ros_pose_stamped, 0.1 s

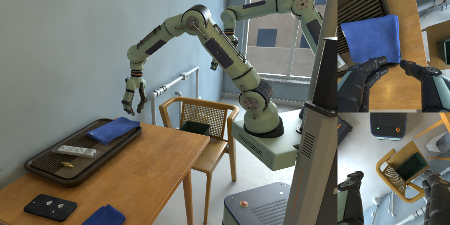R 522 100 1026, 0 0 -100, 0 100 0, 152, tips 0 -92 177, 15 90 178, -15 90 178. L 401 699 879, -9 15 -98, 50 -85 -18, 30, tips 0 27 176, 15 -25 178, -15 -26 178. Camera -782 873 1384, 87 -26 -41, -30 -95 -4
right_pose: {position: {x: 0.5225, y: 0.0997, z: 1.0265}, orientation: {x: 0.000, y: -1.000, z: 0.000, w: 0.000}}
right_gripper: {position: 0.1523}
right_thumb: {thumb_x: 0.0000, thumb_y: -0.0918, thumb_z: 0.1767}
right_index: {index_x: 0.0152, index_y: 0.0901, index_z: 0.1782}
right_middle: {middle_x: -0.0152, middle_y: 0.0901, middle_z: 0.1782}
left_pose: {position: {x: 0.4006, y: 0.6987, z: 0.8789}, orientation: {x: -0.960, y: -0.265, z: 0.023, w: 0.086}}
left_gripper: {position: 0.0301}
left_thumb: {thumb_x: 0.0000, thumb_y: 0.0271, thumb_z: 0.1763}
left_index: {index_x: 0.0152, index_y: -0.0254, index_z: 0.1779}
left_middle: {middle_x: -0.0152, middle_y: -0.0256, middle_z: 0.1781}

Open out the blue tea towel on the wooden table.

right_pose: {position: {x: 0.5224, y: 0.0997, z: 1.0266}, orientation: {x: 0.000, y: -1.000, z: 0.000, w: 0.000}}
left_pose: {position: {x: 0.4005, y: 0.6991, z: 0.8743}, orientation: {x: -0.960, y: -0.266, z: 0.022, w: 0.085}}
left_gripper: {position: 0.0298}
left_thumb: {thumb_x: 0.0000, thumb_y: 0.0268, thumb_z: 0.1768}
left_index: {index_x: 0.0152, index_y: -0.0260, index_z: 0.1781}
left_middle: {middle_x: -0.0152, middle_y: -0.0253, middle_z: 0.1777}
